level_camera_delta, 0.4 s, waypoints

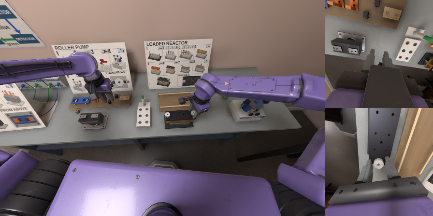R 168 518 288, -1 100 0, -36 0 93, 36. L -274 458 332, 0 100 0, 100 0 7, 25. Base. Head 5 59. Camera 620, 0 85 52, 100 0 0

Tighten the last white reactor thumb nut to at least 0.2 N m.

R500499500501385500500 L500500500 B500500500
